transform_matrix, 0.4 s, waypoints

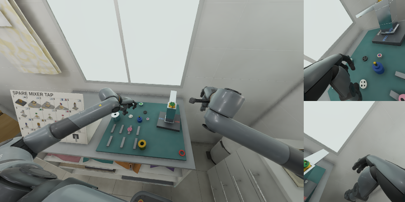R 562 -136 244, 33 -4 -94, 94 -10 33, 65, tips 17 6 123, 27 87 125, 6 88 124, -13 41 67. L 548 289 72, 0 -1 -100, -93 36 0, 23, tips 17 -19 108, 26 -74 109, 6 -44 75, -13 -40 67. Base. Head 15 43. Camera 130 22 598, 71 19 -68, 26 -97 0
right matrix: 0.108 0.939 0.327 0.562 0.994 -0.101 -0.039 -0.136 -0.003 0.329 -0.944 0.244; gripper: 0.065; thumb: 0.017 0.006 0.123; index: 0.027 0.087 0.125; middle: 0.006 0.088 0.124; ring: -0.013 0.041 0.067
left matrix: -0.356 -0.935 0.001 0.548 -0.935 0.356 -0.006 0.289 0.005 -0.003 -1.000 0.072; gripper: 0.023; thumb: 0.017 -0.019 0.108; index: 0.026 -0.074 0.109; middle: 0.006 -0.044 0.075; ring: -0.013 -0.040 0.067
base: 0.000 0.000 0.000
head: 0.258 0.743

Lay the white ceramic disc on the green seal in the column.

right matrix: 0.108 0.939 0.327 0.563 0.994 -0.101 -0.039 -0.137 -0.003 0.329 -0.944 0.244; thumb: 0.017 0.006 0.124; ring: -0.013 0.041 0.066
left matrix: -0.330 -0.944 -0.003 0.547 -0.944 0.330 -0.003 0.294 0.003 0.002 -1.000 0.063; gripper: 0.024; index: 0.027 -0.074 0.109; middle: 0.006 -0.044 0.074; ring: -0.013 -0.041 0.066
